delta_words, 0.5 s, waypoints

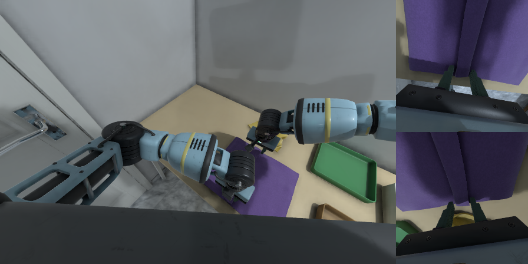R 278 529 322, 19 98 11, -77 8 63, 38. L 119 528 125, 6 100 -5, 77 -8 -63, 38. Base. Head 3 52. Camera 564, 0 78 62, 100 0 0

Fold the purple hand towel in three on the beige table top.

R right 4 down 9 near 1 tipaway 4 tipleft 5 close 16 L right 4 down 9 near 3 tipaway 4 tipleft 5 close 15 B500500500
